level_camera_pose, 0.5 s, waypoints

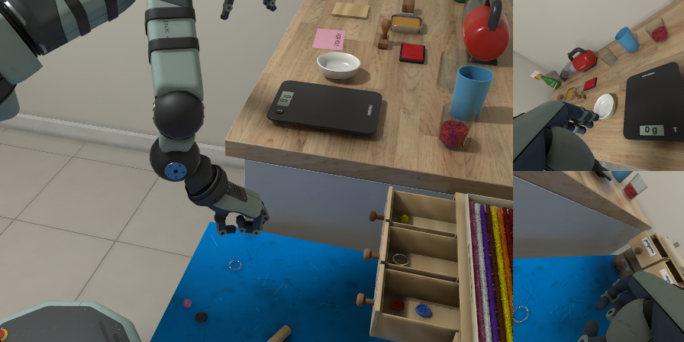R -19 616 631, -1 100 -1, 98 1 19, 7, tips 14 25 89, 15 52 89, 6 37 60, -8 34 54. L -11 362 961, 0 100 0, -87 0 -50, 81, tips 13 10 103, 18 -89 104, 3 -89 105, -11 -90 102. Camera 746, 1 61 79, 100 -1 0
R495654408499600499598501519007t500500500i500500500m500500500r500500500 L497590490500600500413500450081t500500500i500500500m500500500r500500500

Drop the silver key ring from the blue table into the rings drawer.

R492680418499600499600501508019t499493502i499509503m500500503r500499502
